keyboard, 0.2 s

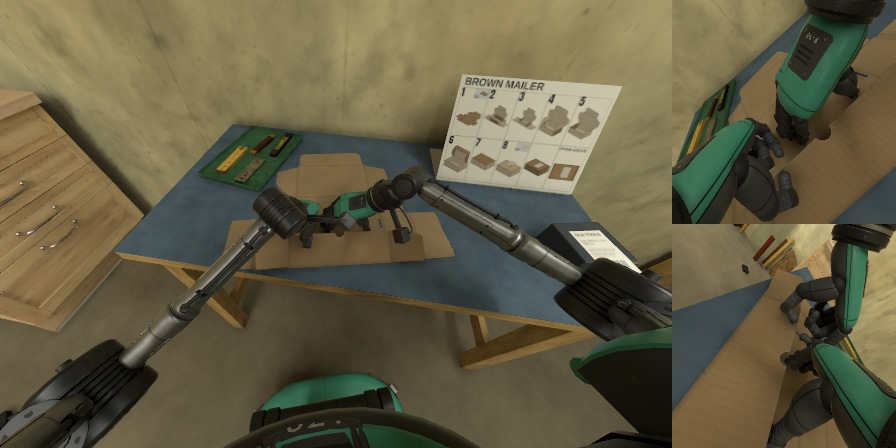R 37 466 366, -3 97 23, -100 -3 0, 96, tips 10 -10 123, 18 101 125, 3 100 125, -12 103 122, -28 101 104. L -53 445 332, 0 100 1, -11 1 -99, 10, tips 17 -29 103, 17 -66 108, 7 -43 74, -10 -40 66, -21 -39 60. Base. Head -9 43. Camera 1279, 2 77 64, 100 -2 0

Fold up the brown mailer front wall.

R> x15 thumb 0 6 1 index -1 -4 0 middle 0 -2 -1 L> d3 r18 s2 i1 z10 thumb 2 4 0 index 0 -3 0
